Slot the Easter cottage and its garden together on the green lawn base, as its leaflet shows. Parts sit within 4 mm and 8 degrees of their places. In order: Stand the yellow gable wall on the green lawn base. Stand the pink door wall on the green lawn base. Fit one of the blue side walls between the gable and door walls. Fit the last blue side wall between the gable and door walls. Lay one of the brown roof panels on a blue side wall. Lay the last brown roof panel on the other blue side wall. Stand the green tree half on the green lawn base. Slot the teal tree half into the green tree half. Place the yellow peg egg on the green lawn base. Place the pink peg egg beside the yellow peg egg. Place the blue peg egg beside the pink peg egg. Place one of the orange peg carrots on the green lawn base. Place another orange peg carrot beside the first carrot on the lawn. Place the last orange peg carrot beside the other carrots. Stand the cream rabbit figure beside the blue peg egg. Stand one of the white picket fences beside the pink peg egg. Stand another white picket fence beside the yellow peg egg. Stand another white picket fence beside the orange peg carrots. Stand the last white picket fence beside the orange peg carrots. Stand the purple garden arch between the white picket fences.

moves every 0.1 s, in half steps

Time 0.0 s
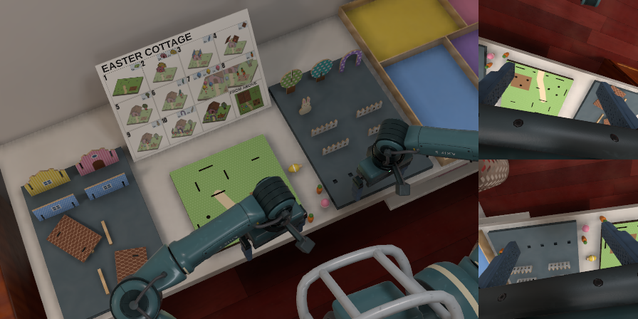C562 R564851415500600500413500450110e629771386 L504827373501600500413501450110e442786331

hold
hold
R503498503500502500500
R510496508502506501500
R517492512502510501500
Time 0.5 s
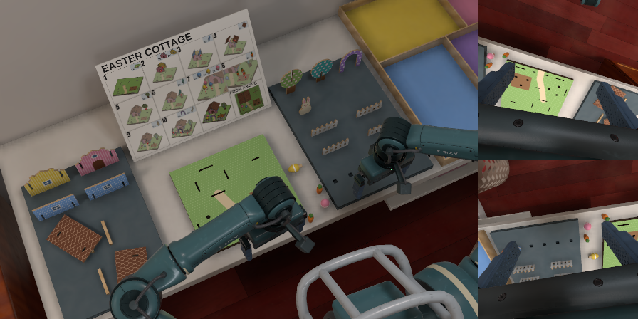C562 R565850417500600501412500453110e630771386 L504827373501600500413501450110e442786331

R522490514504514501500
R527488518504518501500
R533486520504520501500e524502481
R539486522505524504500e525502477
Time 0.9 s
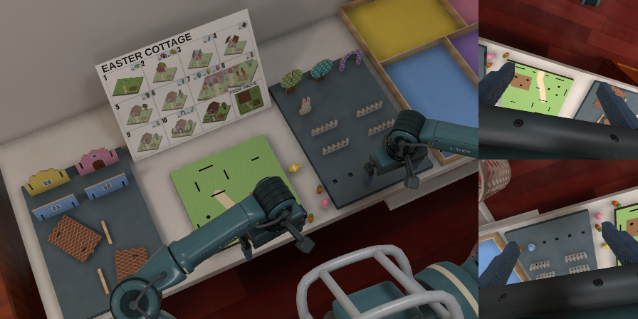C562 R571847420499600503407500464110e635772383 L504827373501600500413501450110e442786331

R542486524505528504500
R549484524502530505500
R553486523502532505500
R554490521502534507500
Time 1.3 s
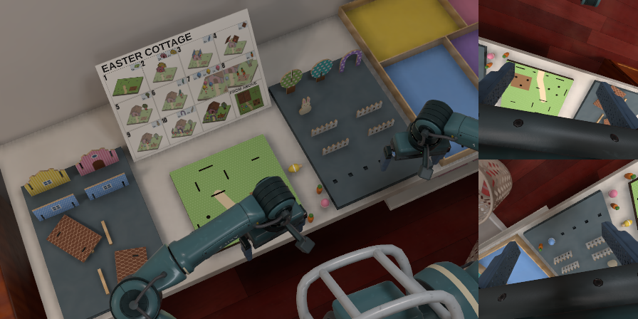C562 R581844425496600507401497486110e643775377 L504827373501600500413501450110e442786331

R555492520502536507500
R556496516501538509500
R555502513499538510500
R551506512496536511500e533540480
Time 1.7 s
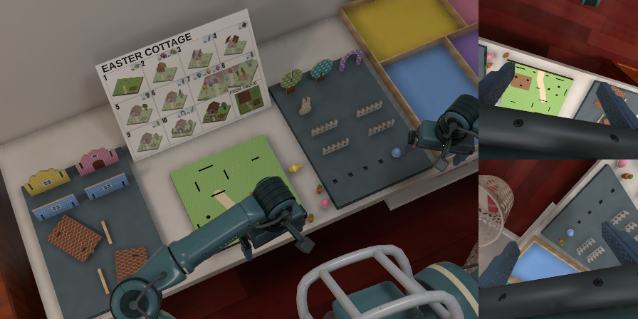C562 R593843429490599509402489514110e651782371 L504827373501600500413501450110e442786331

R545512510494536511500e531548486
R537518509492534512500e527552491
R531522507492534512500e524554494
R521526506490532511500e520556499
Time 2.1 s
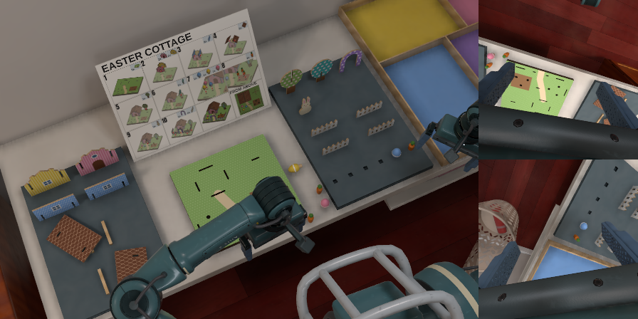C562 R602847431483598507410482540110e658794368 L504827373501600500413501450110e442786331

R512528507488528510500e512556508
R504530508488526510500e505554515
R495530507487524508500e502556518
R487528508487522506500e496550524
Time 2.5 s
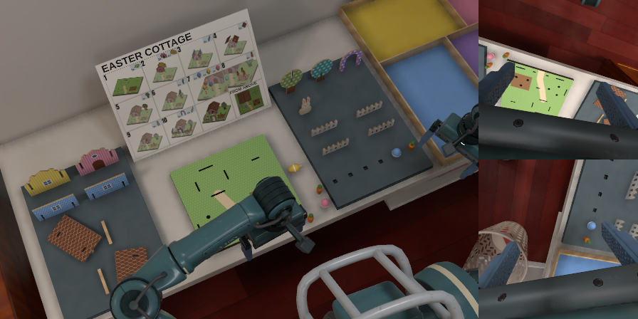C562 R602854433475597501424480562110e659806371 L504827373501600500413501450110e442786331

R480524510488518504500e492544527
R475522510489516502500e487536531
R470518513489514500500
R468512512490512498500
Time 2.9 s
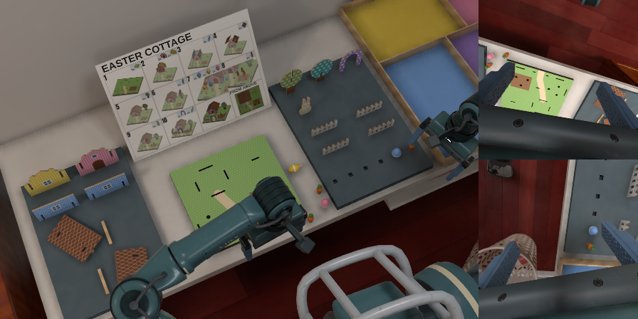C562 R596858436474596495432485572110e656814377 L504827373501600500413501450110e442786331

R467506514491512497500e476518538 Le500502500
R467502516494510494500e476510538
R464496517495510492500e470502542
R469492516497508490500e470496536 Le500500500
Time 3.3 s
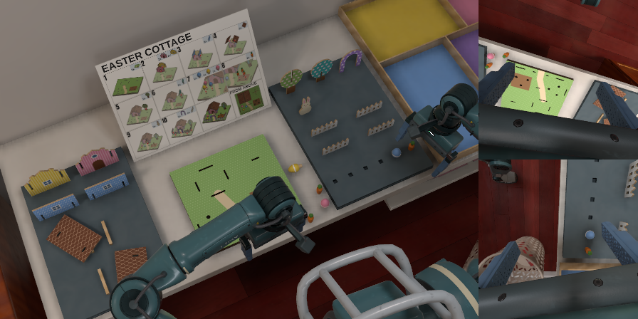C562 R590859438477597492437491577110e650817386 L504827373501600500413501450110e442786331

R474490514498508489500e473492533
R478484515500510487500e473488528 Le501498498
R479484516502508488500e474484525
R484480515504508489500e477482522 Le501498498
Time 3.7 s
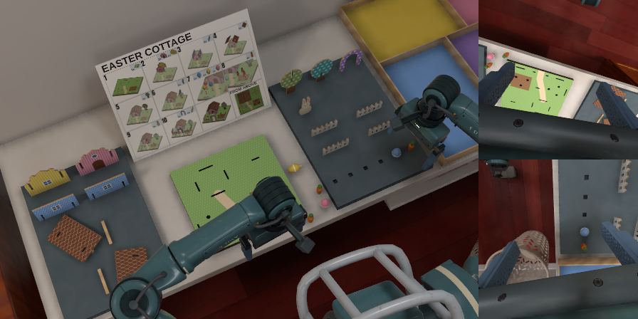C562 R584855442487599494442497581110e644815392 L504827373501600500413501450110e442786331

R487480512502508488500e479480518
R489480513504508489500e479480516
R492480512504508489500e483480513
R496480511503506491500e486482510
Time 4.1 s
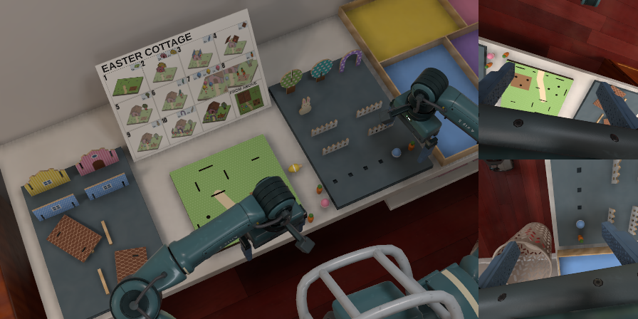C562 R582850445495600497447500585110e640810396 L504827373501600500413501450110e442786331

R497484509505506491500e489482507
R497486508505506493500e489486507
R498488506502504494500e492488504
R499492504501502496500
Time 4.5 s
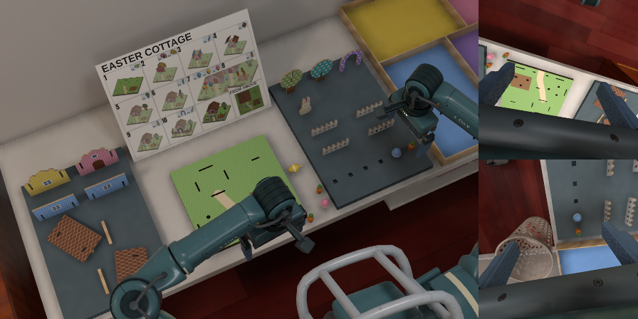C562 R582848447500600499450501587110e638807397 L504827373501600500413501450110e442786331

R499496502
hold
hold
hold
B507499499
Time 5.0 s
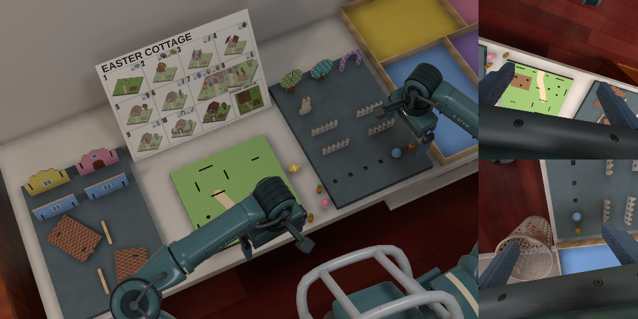C562 R582847447500600500450500587110e637806398 L504827373501600500413501450110e442786331

B518497496
B530494493
B541492491
B551491490
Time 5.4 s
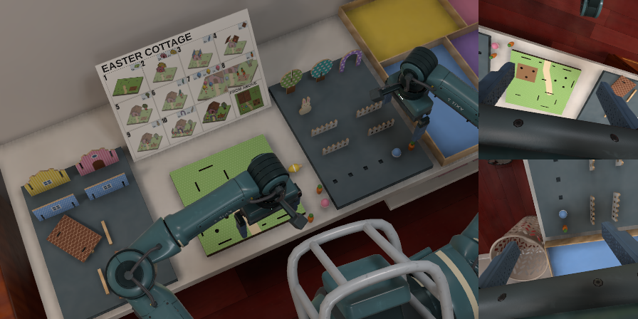C562 R581847457500600500452500588110e635806407 L501827385501600500413501452110e439786344

B557490488
B560489487
B562488487
B560488487
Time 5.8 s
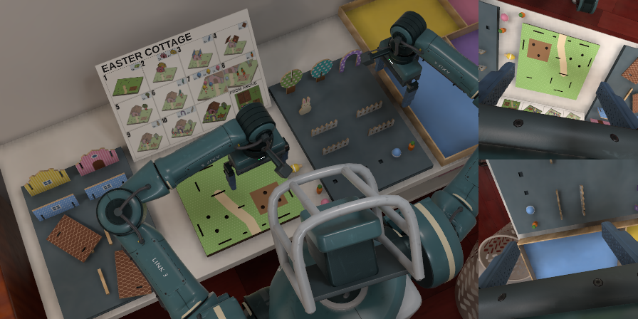C562 R578847485500600500455500590110e631806429 L495827416501600500411501455110e432786374

B556489488
B549491489
B540493491
B529495494
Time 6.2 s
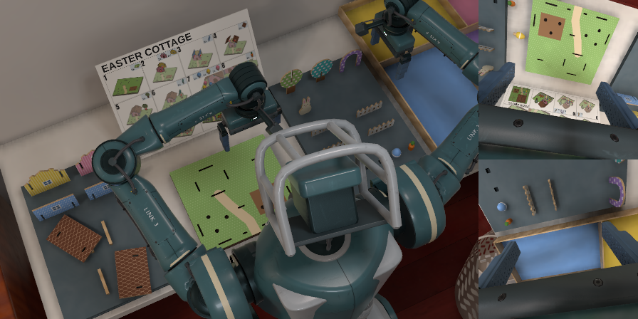C562 R577848503500600499458501591110e628806448 L492827438501600499409501458110e428786399

B517497497
hold
hold
hold
